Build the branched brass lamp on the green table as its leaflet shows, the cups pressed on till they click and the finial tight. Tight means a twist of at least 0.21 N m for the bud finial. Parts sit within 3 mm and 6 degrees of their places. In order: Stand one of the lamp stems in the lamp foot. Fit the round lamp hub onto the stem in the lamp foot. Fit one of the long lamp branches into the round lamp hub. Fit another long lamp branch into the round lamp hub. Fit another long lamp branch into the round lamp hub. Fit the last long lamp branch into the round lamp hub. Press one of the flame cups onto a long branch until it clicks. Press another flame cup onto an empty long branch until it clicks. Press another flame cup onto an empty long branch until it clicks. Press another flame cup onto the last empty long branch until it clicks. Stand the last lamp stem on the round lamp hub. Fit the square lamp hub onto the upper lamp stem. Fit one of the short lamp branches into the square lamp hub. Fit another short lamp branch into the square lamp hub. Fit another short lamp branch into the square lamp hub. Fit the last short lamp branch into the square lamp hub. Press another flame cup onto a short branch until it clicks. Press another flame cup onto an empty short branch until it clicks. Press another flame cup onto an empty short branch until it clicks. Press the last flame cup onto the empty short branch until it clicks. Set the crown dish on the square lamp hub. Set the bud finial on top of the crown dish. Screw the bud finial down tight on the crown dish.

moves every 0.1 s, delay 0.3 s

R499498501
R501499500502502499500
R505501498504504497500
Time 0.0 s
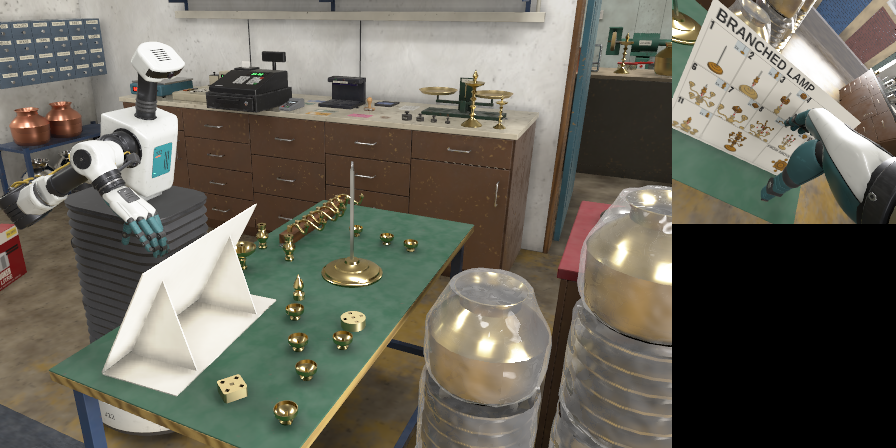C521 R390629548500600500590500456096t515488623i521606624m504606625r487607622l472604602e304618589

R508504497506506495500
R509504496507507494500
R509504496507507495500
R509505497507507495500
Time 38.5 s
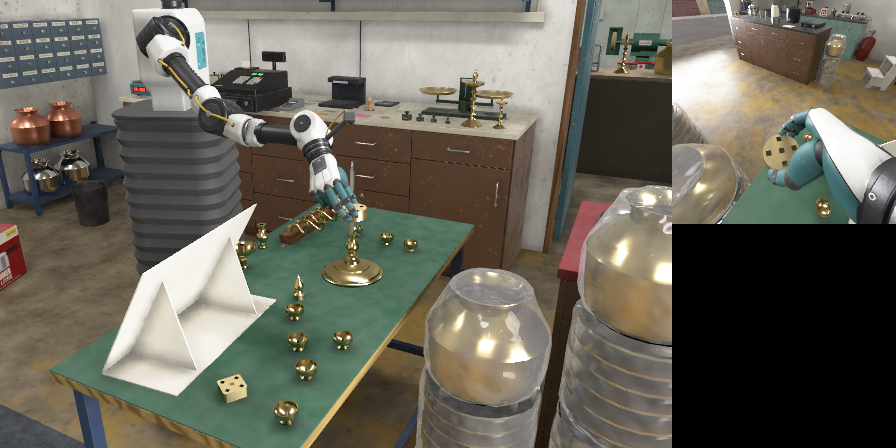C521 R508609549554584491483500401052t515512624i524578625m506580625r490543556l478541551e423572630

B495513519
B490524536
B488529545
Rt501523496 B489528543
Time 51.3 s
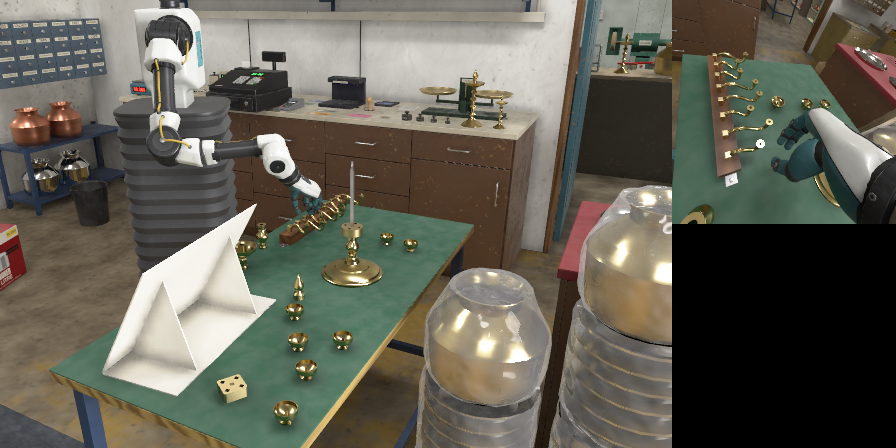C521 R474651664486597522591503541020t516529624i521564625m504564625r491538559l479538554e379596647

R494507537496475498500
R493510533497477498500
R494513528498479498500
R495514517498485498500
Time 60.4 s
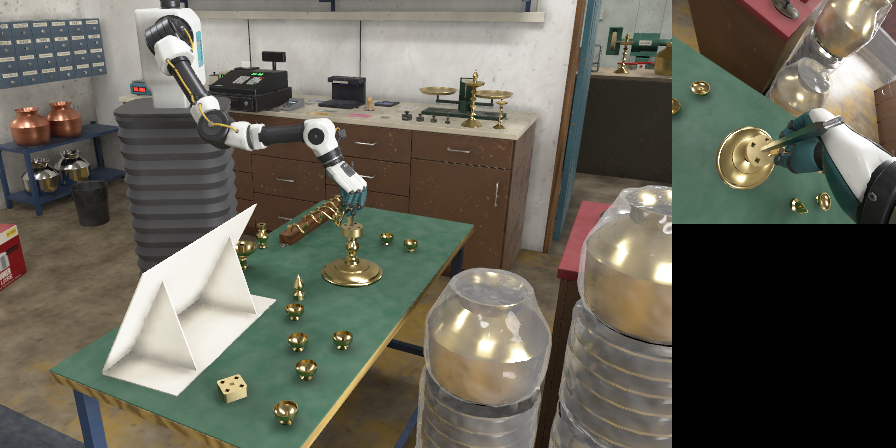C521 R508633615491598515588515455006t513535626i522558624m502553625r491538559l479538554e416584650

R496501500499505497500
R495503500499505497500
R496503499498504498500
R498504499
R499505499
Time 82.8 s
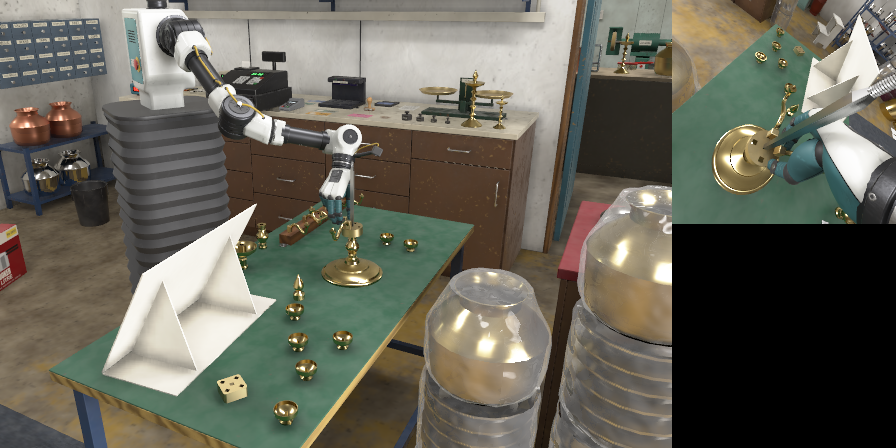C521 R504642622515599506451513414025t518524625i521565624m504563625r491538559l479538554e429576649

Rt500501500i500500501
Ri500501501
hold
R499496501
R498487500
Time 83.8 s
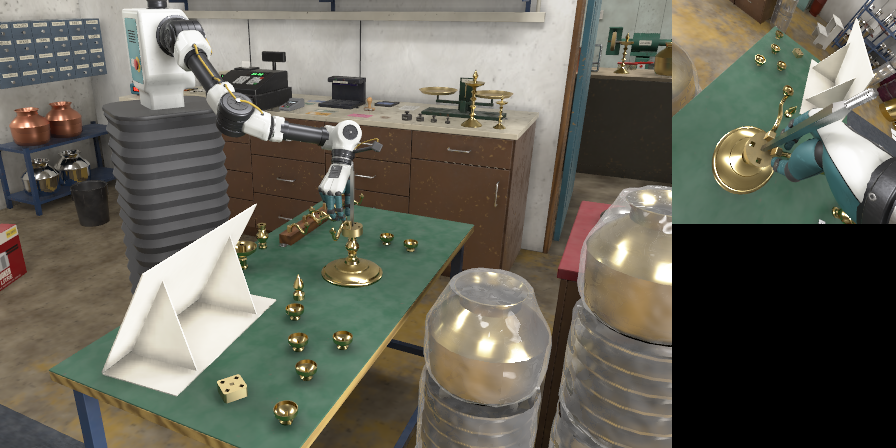C521 R504638622515599506452513413020t516528625i521563625m504563625r491538559l479538554e428572645

R496492542499473501500
R496495543500473501500
R497498543500473500500
R498499542500473499500
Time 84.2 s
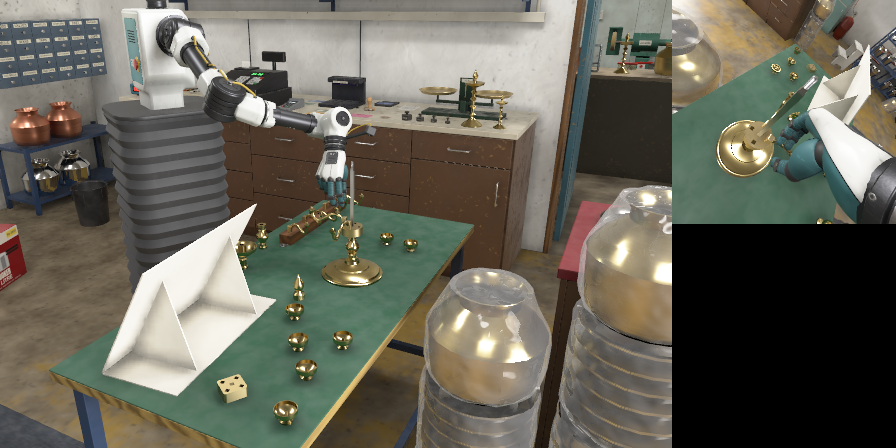C521 R502630633513599509483511402020t516528625i521563625m504563625r491538559l479538554e423559634

R499500542500473499500
R499501541500473500500
R499502540500474500500
R499503540500475499500
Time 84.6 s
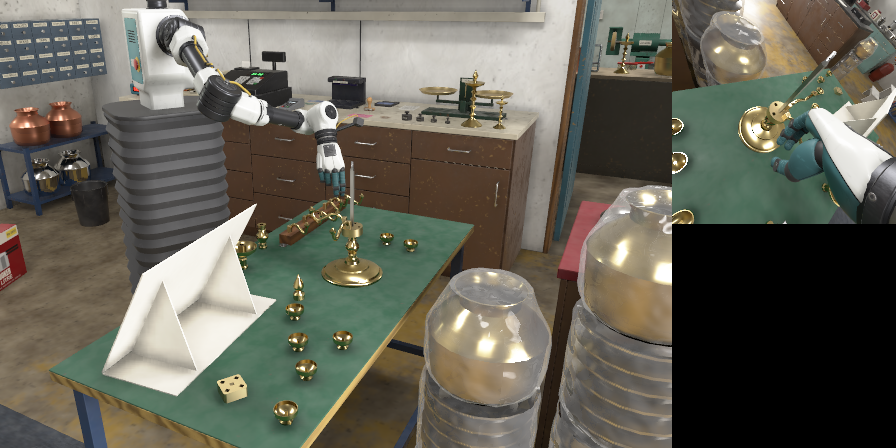C521 R501630649509599512517511402020t516528625i521563625m504563625r491538559l479538554e421561633

R499505540500474499500
R500506539500475499500
R500507539500475499500
R500507540500475499500
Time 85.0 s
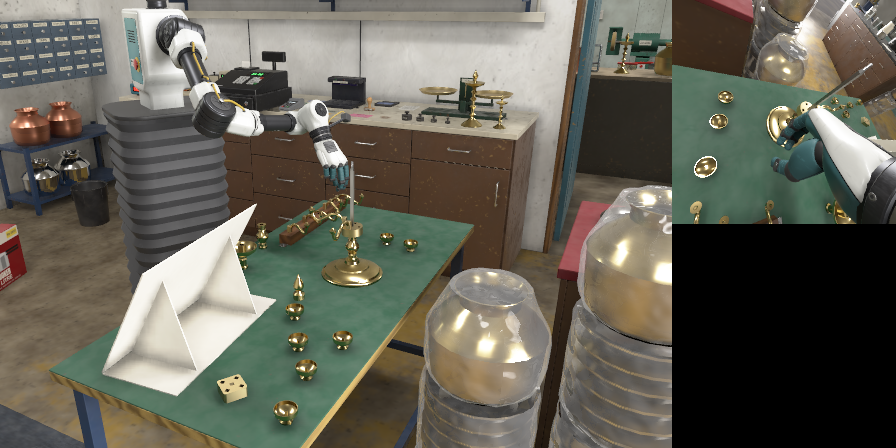C521 R501631669503599515557510419020t516528625i521563625m504563625r491538559l479538554e414577641

R500507539500475499500
R500508538500475499500
R500509538500475499500
R500510538500475499500
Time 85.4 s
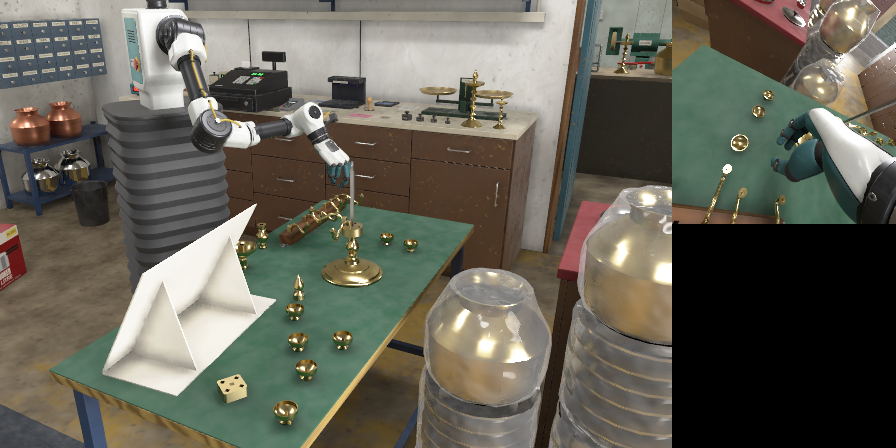C521 R501635685499599515583509445020t516528625i521563625m504563625r491538559l479538554e410589652

R501510538501475499500
R501509537501475499500
R500509537500475499500
R500509537500475499500
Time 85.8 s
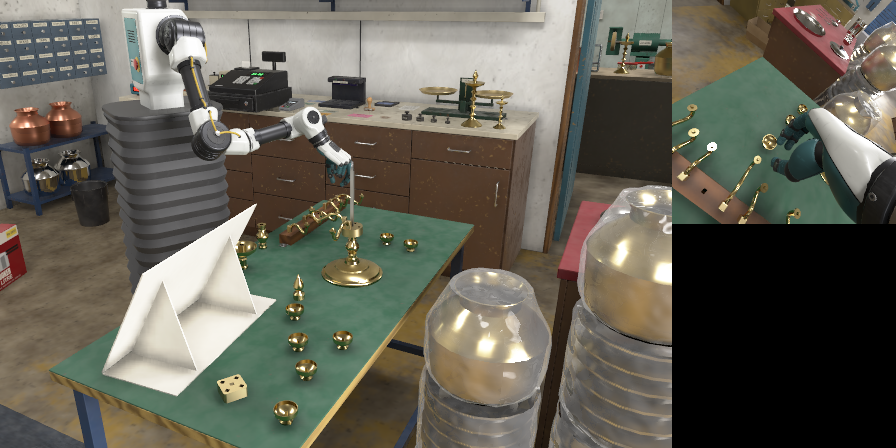C521 R501639699495599513596508475020t516528625i521563625m504563625r491538559l479538554e408596661

R500509537501476500500
R500509537501476500500
R500509537501475499500
R500509537501475499500
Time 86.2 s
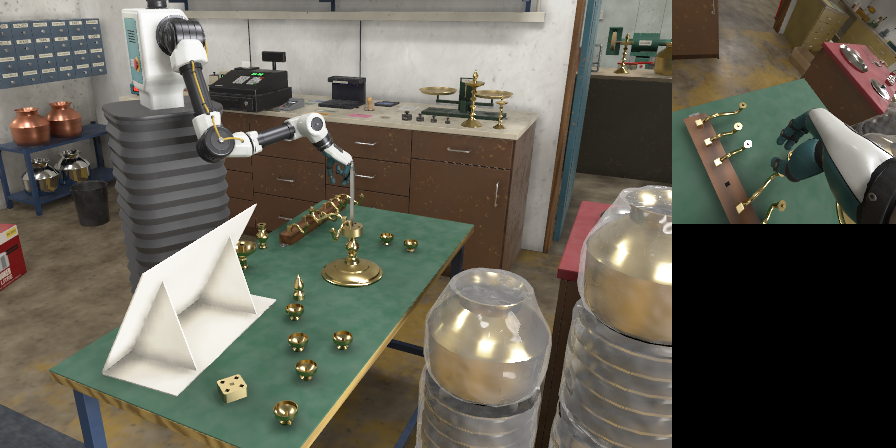C521 R501643715491599511599507512020t516528625i521563625m504563625r491538559l479538554e409601672

R500509536500476500500
R500509537500475500500
R500511538501474499500
R499513536501475499500
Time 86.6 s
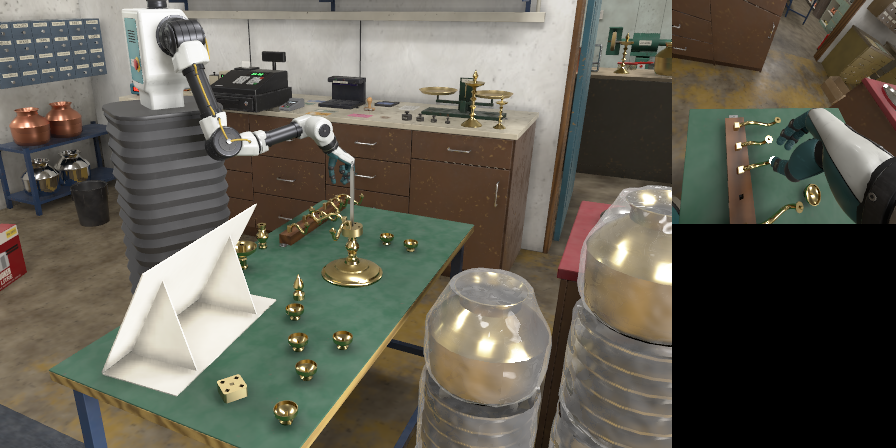C521 R502648732488599508586507550020t516528625i521563625m504563625r491538559l479538554e414603687

R498515531501477500500
R498516525501480500500
R497516515501486500500
R497513507500492499500
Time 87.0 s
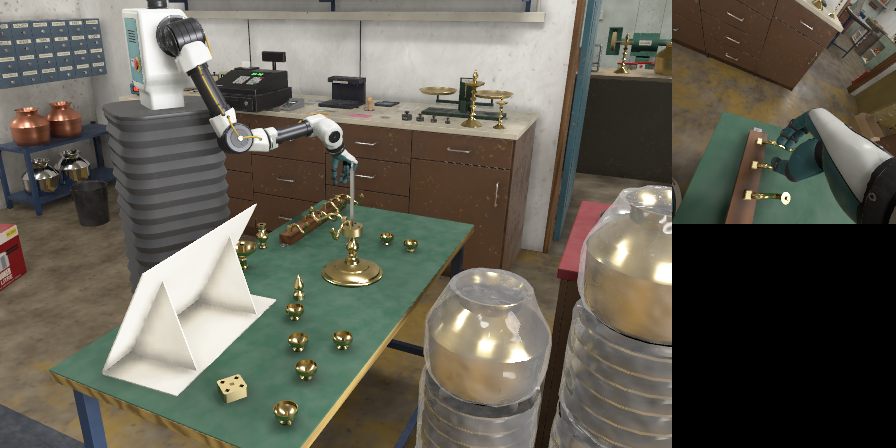C521 R502653746486599504565506576020t516528625i521563625m504563625r491538559l479538554e420602698

R498507501500496499500
hold
R499498500
hold
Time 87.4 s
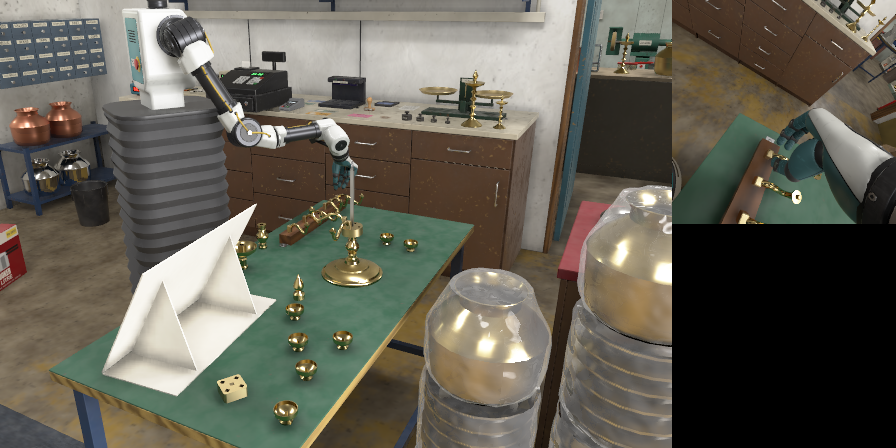C521 R501661753485599501546506588020t516528625i521563625m504563625r491538559l479538554e425599705

R499500500
R498508500500500501500
R498517501499501502500
R498519501
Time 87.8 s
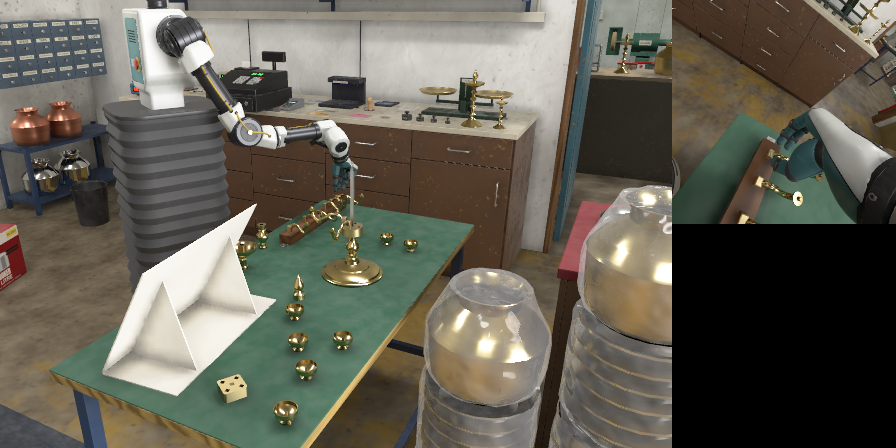C521 R501662753485599502546505589020t516528625i521563625m504563625r491538559l479538554e425599705

R497516501
R497508501500500500500
hold
hold
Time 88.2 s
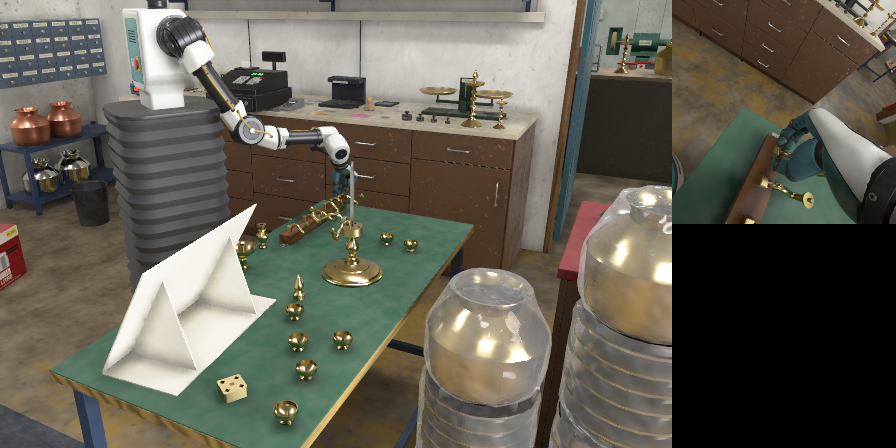C521 R501669753483599501546507588020t516528625i521563625m504563625r491538559l479538554e427598708

hold
hold
R499499499
R498499499
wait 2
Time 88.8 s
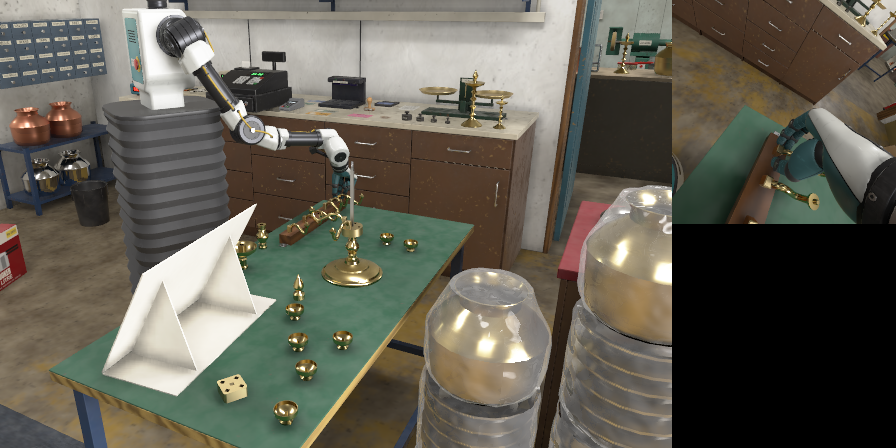C521 R501670753483599501546507588020t516528625i521563625m504563625r491538559l479538554e427597708

Ri499500500
hold
Rt500510500i500491497
hold
Rt500509500i501490497
Rt500505499i500490496
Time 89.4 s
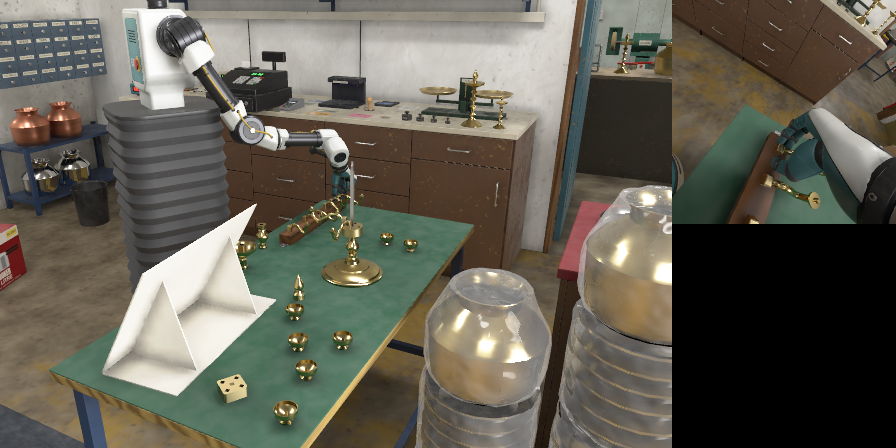C521 R500670753483599501546507588018t516530625i521563625m504563625r491538559l479538554e427598708

Rt500509498i500490496
Rt500513496
Rt500516495
Rt499517494
Rt499517494
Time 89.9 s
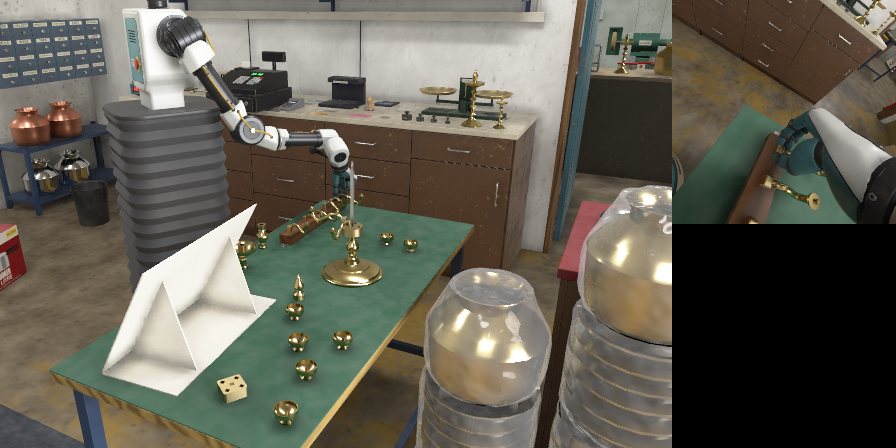C521 R500670753483599501547507588011t516536625i523560624m504563625r491538559l479538554e427598708

Rt499517494
hold
hold
hold
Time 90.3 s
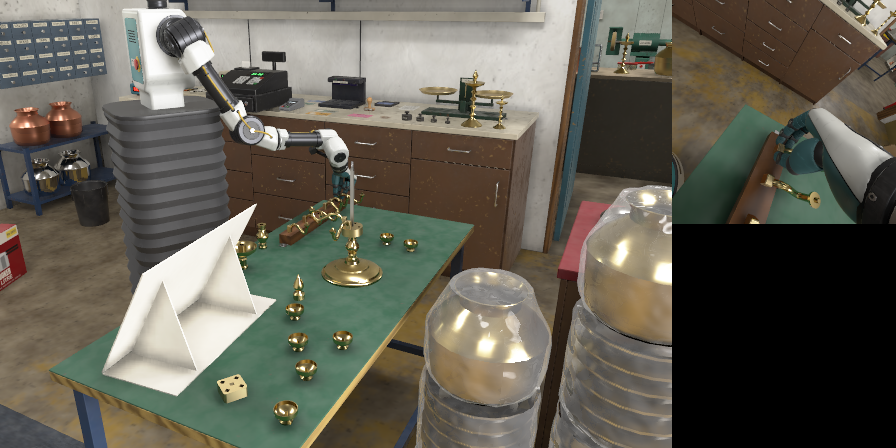C521 R500670753483599501547507588009t515539625i523562624m504563625r491538559l479538554e427598708

hold
R500498501
hold
R500497502
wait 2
Rt501501500m500495501
Rt502502500
R500498501t503503499m500495501
Rm500494499
Rt501507498
Rt499509497
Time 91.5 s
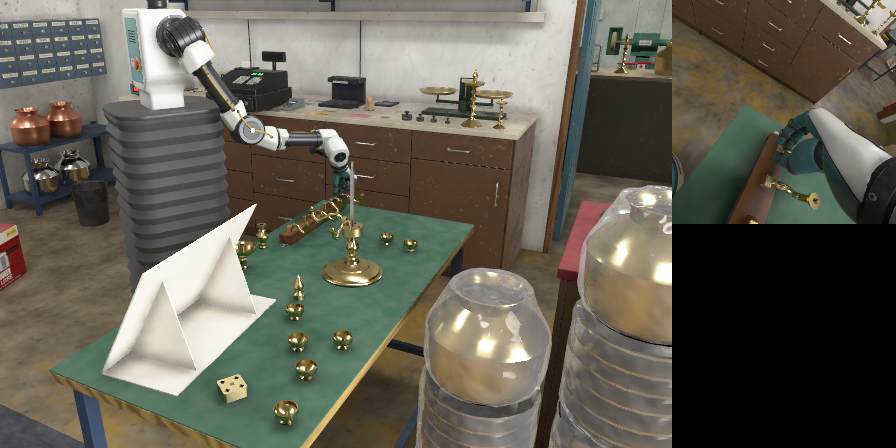C521 R501670753483599501547507588009t516535626i523559624m504559626r491538559l479538554e427597708

hold
hold
hold
R498490500
R498482500
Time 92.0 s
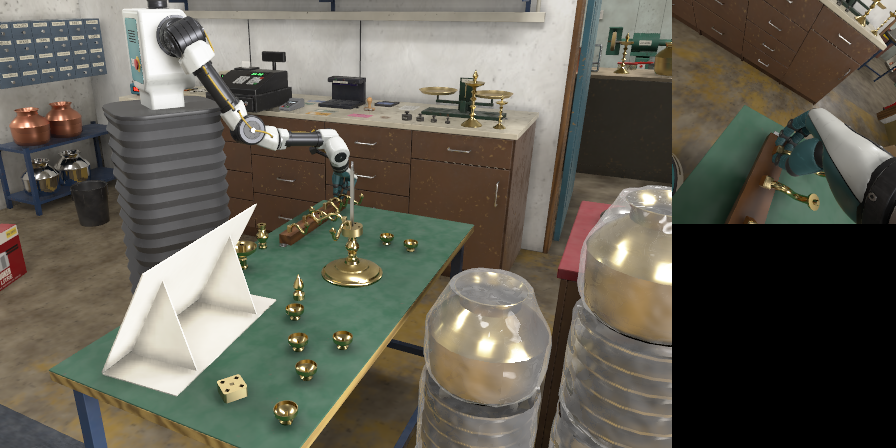C521 R501670753483599501547507588008t516535625i523559624m503555626r491538559l479538554e427597708

R499478500
R499477500
R499472501t501507499m501498499
R499466501t503511498m501495498
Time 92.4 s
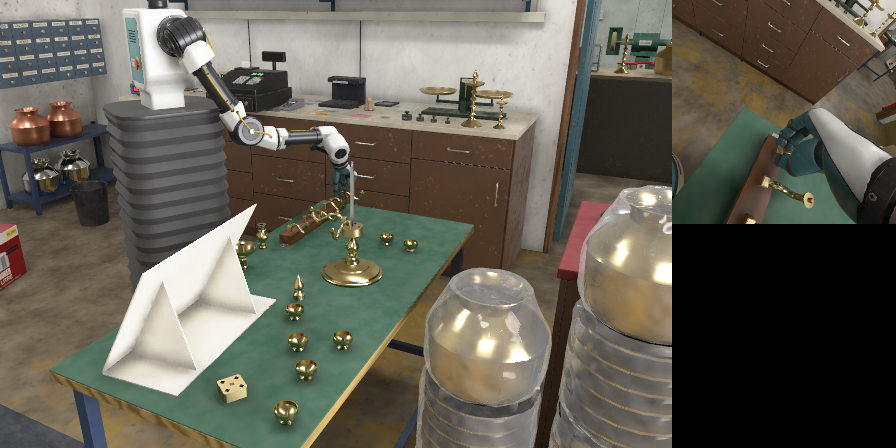C521 R501665753483599501547507588008t515534625i523558623m503556626r491538559l479538554e426598707

R499462501t504516496m502493496
R499464500t505520495m501491496
R499471500t504522493m501490495
R499479500t502522493m499490495
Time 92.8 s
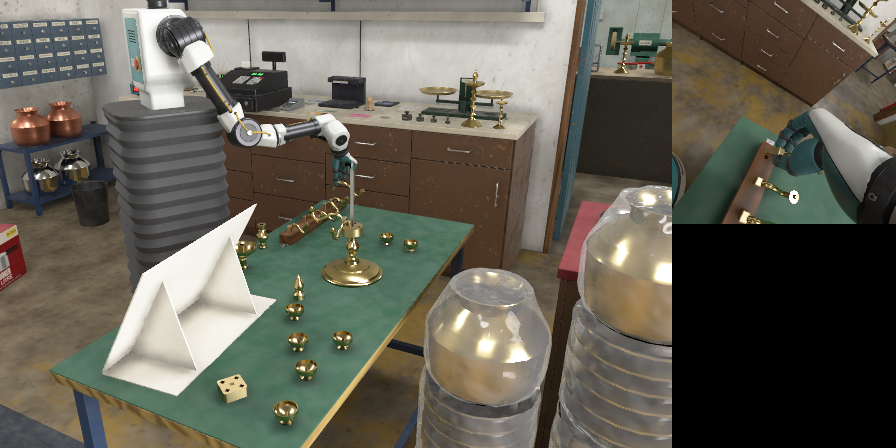C521 R500654753483599501547507588009t515533626i523556623m504557626r491538559l479538554e425599705

R499488501
hold
hold
hold
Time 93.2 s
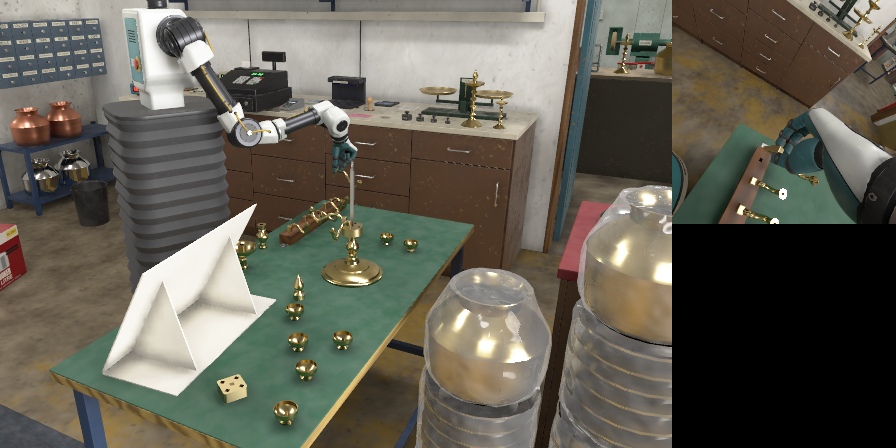C521 R501644753483599501546507588007t518534626i523558623m504555626r491538559l479538554e425599703

hold
hold
R498499500
hold
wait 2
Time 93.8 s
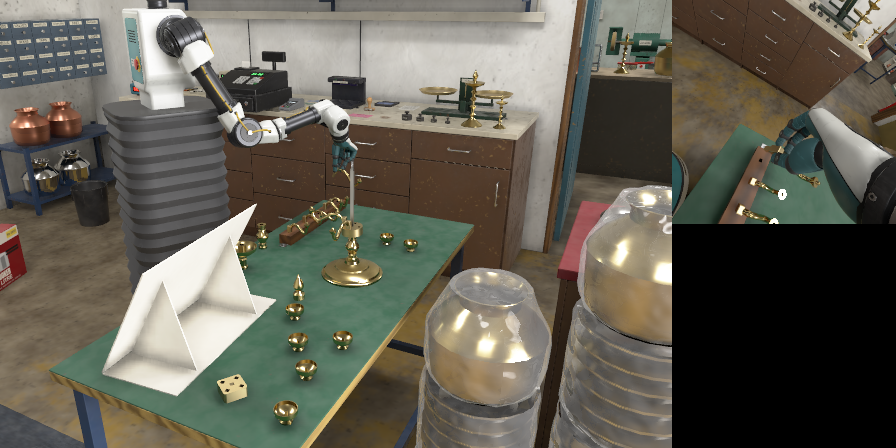C521 R501643753483599501546507588007t518534626i523558623m503555625r491538559l479538554e425599703

B499499501
B496495501
B493490500
B489485500
B485480501
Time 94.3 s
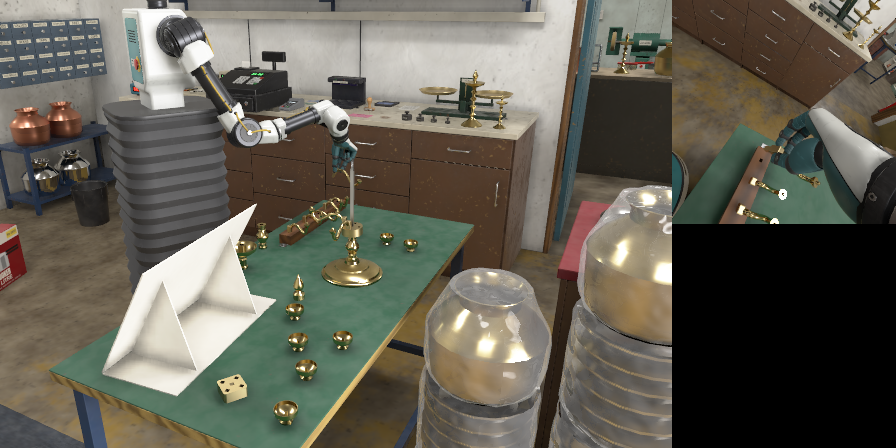C521 R500644753483599501546507588007t518534626i523558623m503555625r491538559l479538554e425599703

B482475501
B480471501
B477468501
B475466501
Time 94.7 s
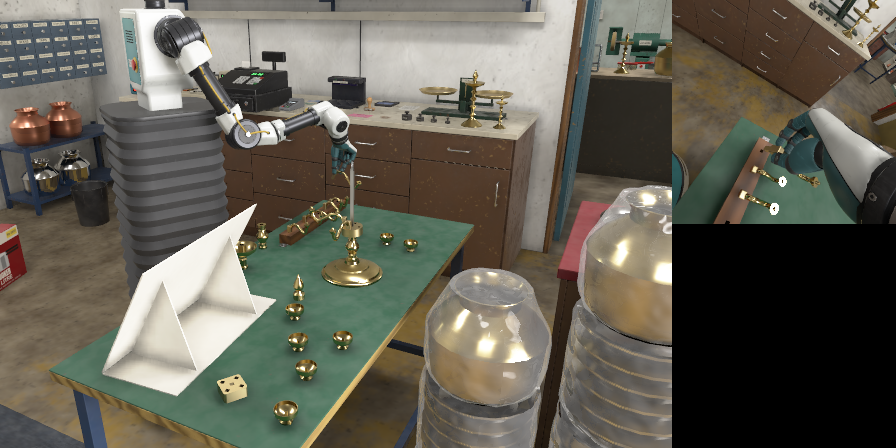C521 R500644746483599501546507588007t518534626i523558623m503555625r491538559l479538554e425599695

B474465501
B474464501
B474464501
B474464501
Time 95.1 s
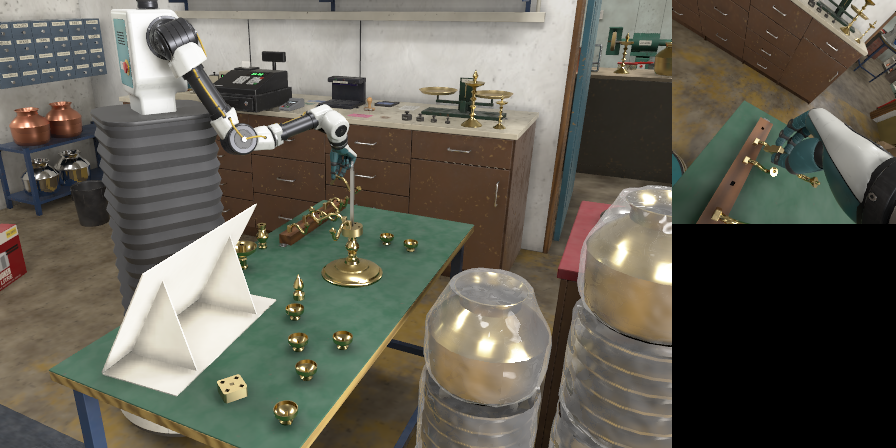C521 R499644730483599501546507589007t518534626i523558623m503555625r491538559l479538554e424599678

B476466501
B477468501
B479471501
B482475501
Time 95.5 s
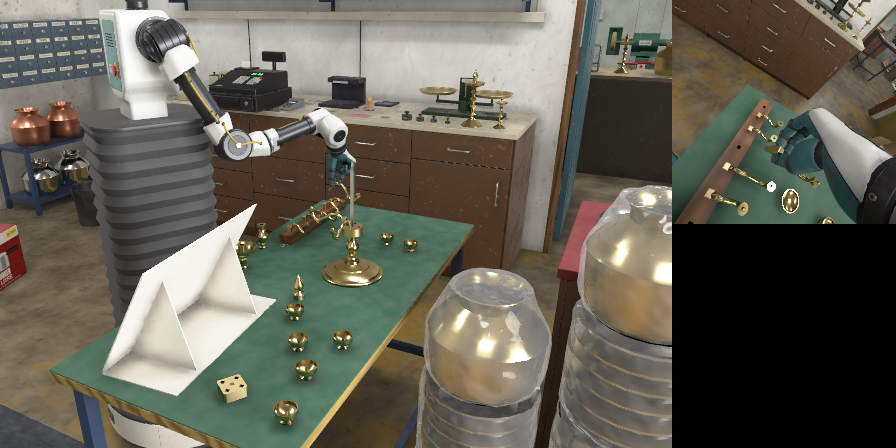C521 R498644711483599501546507589007t518534626i523558623m503555625r491538559l479538554e423599660

R499498501 B485479501
B488484501
B492489501
hold
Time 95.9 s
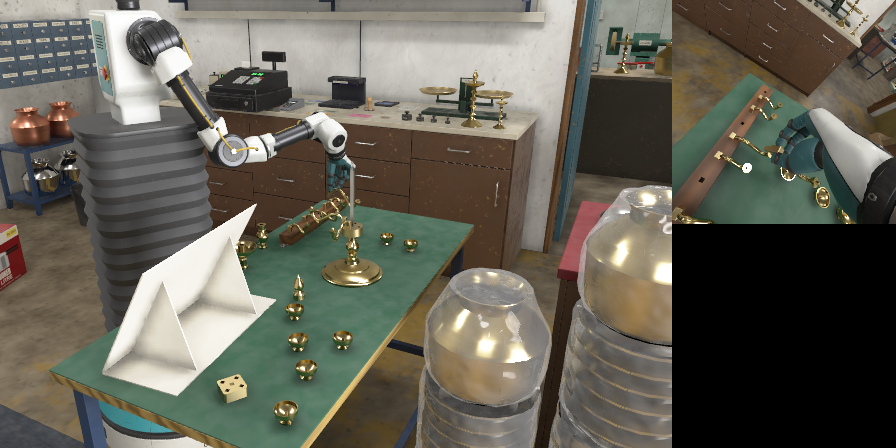C521 R497643695483599501545507589007t518534626i523558623m503555625r491538559l479538554e422599644

hold
hold
hold
hold
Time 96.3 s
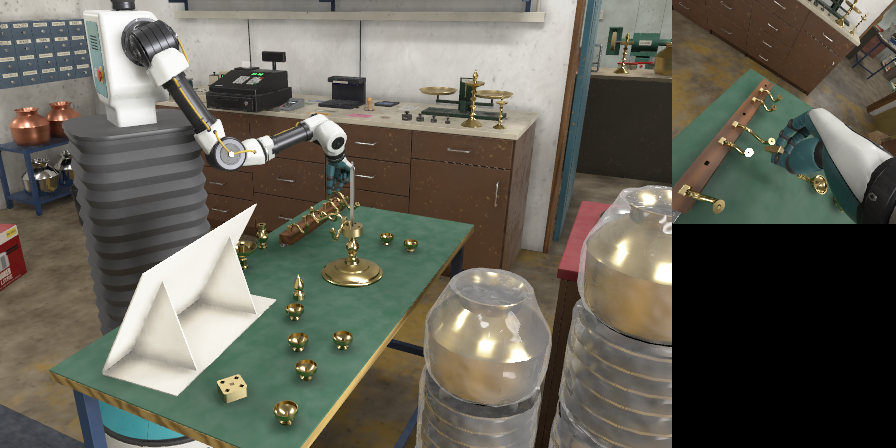C521 R496643689483599501545507589007t518534626i523558623m503555625r491538559l479538554e422599639

hold
hold
hold
hold
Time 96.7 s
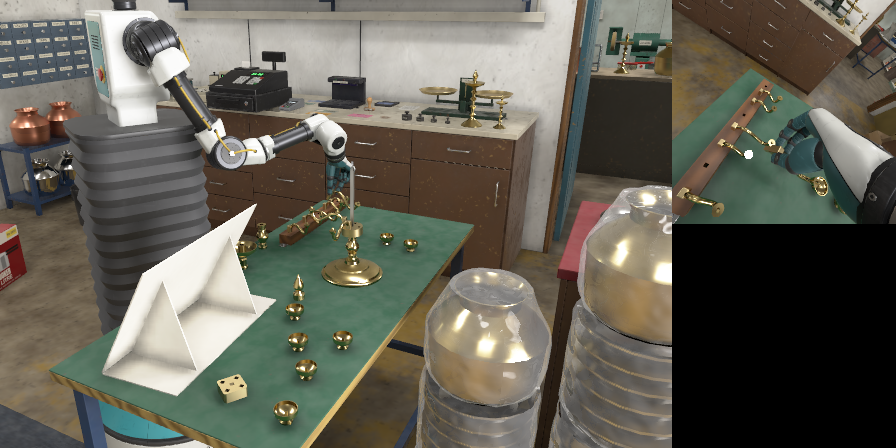C521 R496644690483599501545507589007t518534626i523558623m503555625r491538559l479538554e422599638

R500497500
R507491498
R515484495499499499500
R524476490499498499500
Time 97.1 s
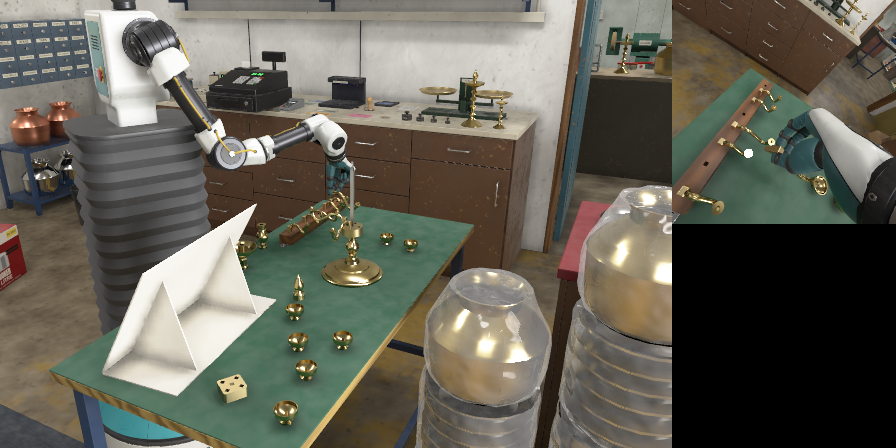C521 R496644690483599501545507589007t518534626i523558623m503555625r491538559l479538554e422599638

R530473484499498499500
R532473476499498499500
R530476468499498499500
R527480462499498498500
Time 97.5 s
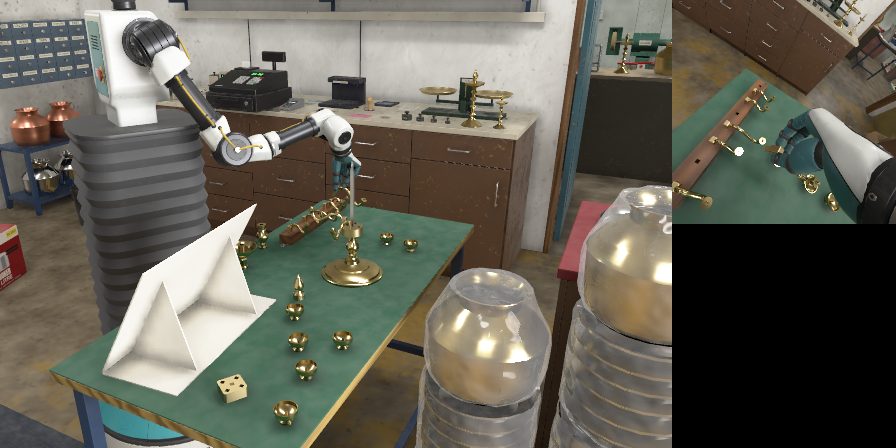C521 R503638688483599500544508590007t518534626i523558623m503555625r491538559l479538554e428595638

R524485458499497498500
R521489454499497498500
R518492452499498498500
R514496451499498499500
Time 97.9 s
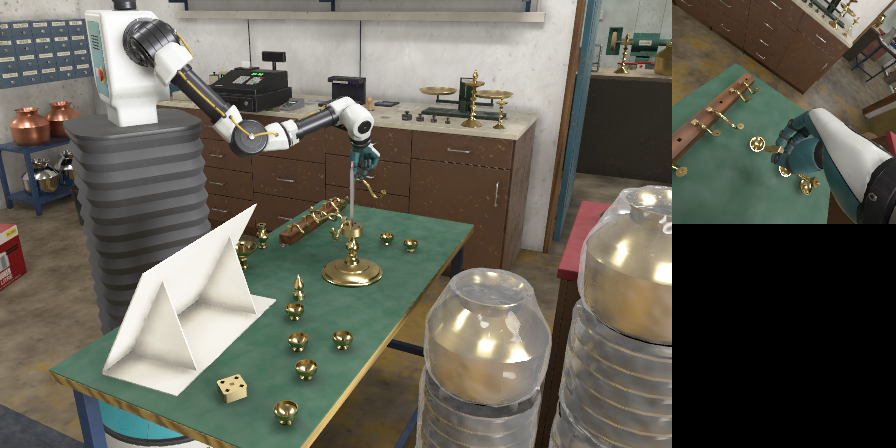C521 R516629674485599498541508591007t518535626i523558623m503555625r491538559l479538554e439586632

R512498451499498499500
R508499450498498498500
R504501449498497498500
R497504450
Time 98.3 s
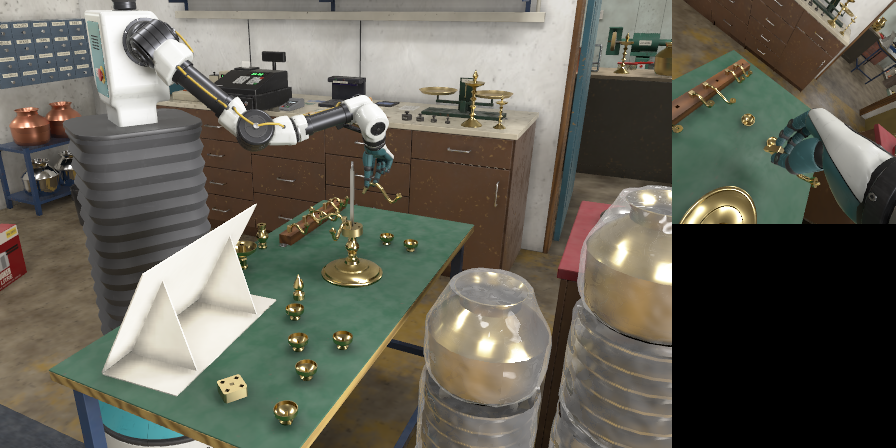C521 R525626651487599496537509592007t518535626i523558623m503555625r491538559l479538554e446577620

R491506451499498499500
R483509458499498498500
R479509468499498498500
R479508479499498499500
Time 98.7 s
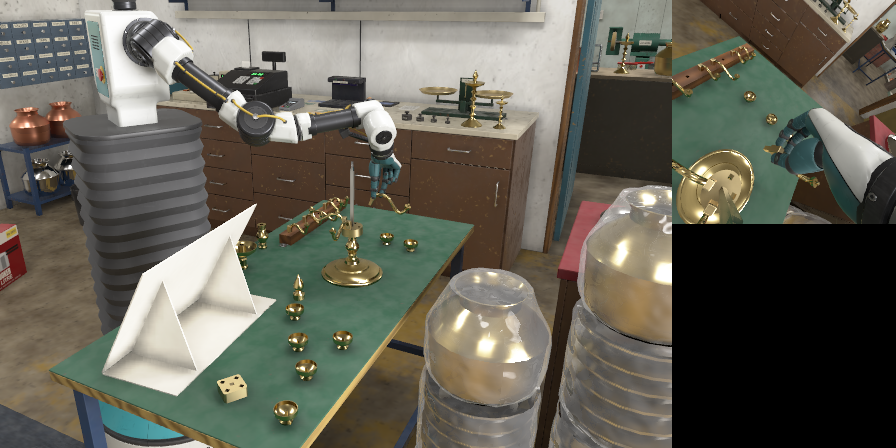C521 R527628632489599494535509593007t518535626i523558623m503555625r491538559l479538554e447573612

R483505488
R490502496
R496499499
hold
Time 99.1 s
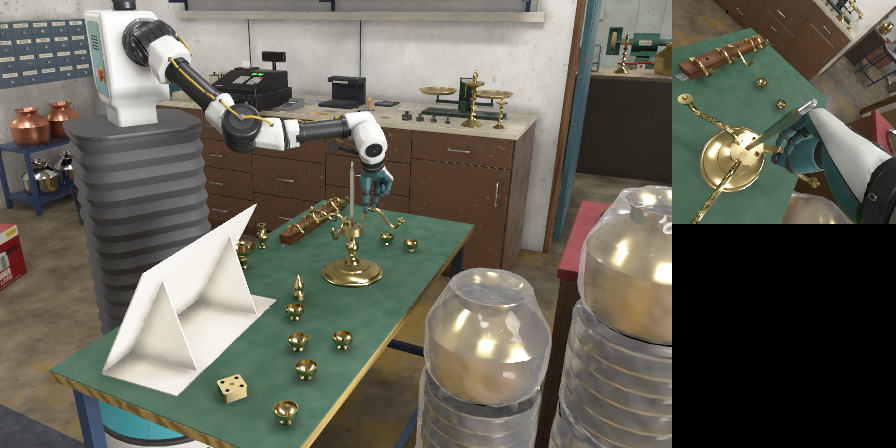C521 R520633617491599492532510594007t518534626i523558623m503555625r491538559l479538554e440573598

hold
hold
hold
R498498500
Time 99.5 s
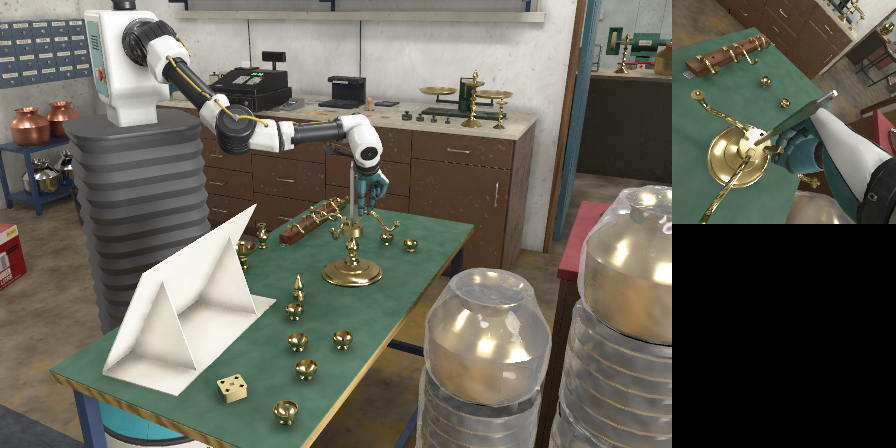C521 R518634616491599492532510594007t518535626i523558623m503555625r491538559l479538554e438573595

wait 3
R500501500500500499500
R500505500501500499500
R500505501
R500503501
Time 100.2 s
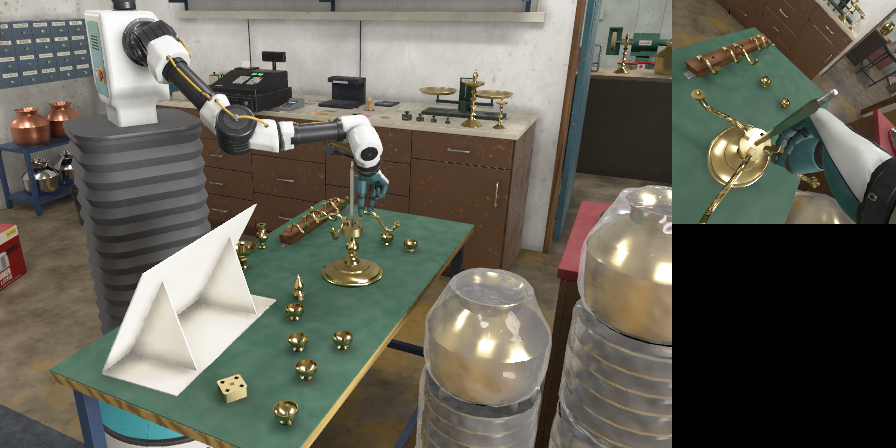C521 R518634615491599492532510594007t518534626i523558623m503555625r491538559l479538554e438573595

R499502501
R498502501
hold
hold
